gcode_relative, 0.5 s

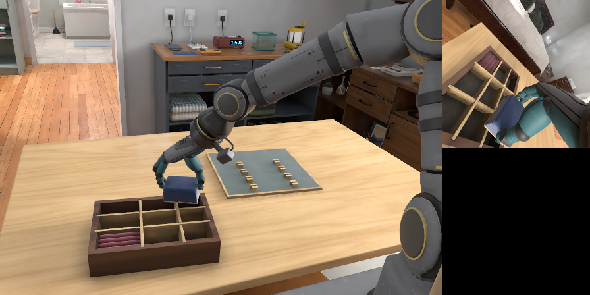R 439 251 111, 14 -13 -98, 44 90 -6, 64, tips 13 2 105, 18 78 105, 3 78 105. Base. Camera -178 414 503, 84 -33 -43, -34 -94 6

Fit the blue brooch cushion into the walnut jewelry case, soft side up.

G91 G1 X-59.6 Y40.2 Z-11.3 A-1.4 B-1.5 C14.2 S48.7
